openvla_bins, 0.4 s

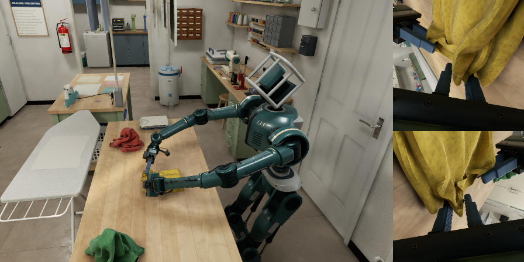R -270 226 1453, -18 86 -47, 24 -42 -87, 22. L -252 272 1364, -45 17 88, -3 98 -20, 22. Base. Camera 1790, 2 -89 -46

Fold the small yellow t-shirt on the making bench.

129 109 146 130 117 133 52 140 133 105 122 129 139 52 128 128 128
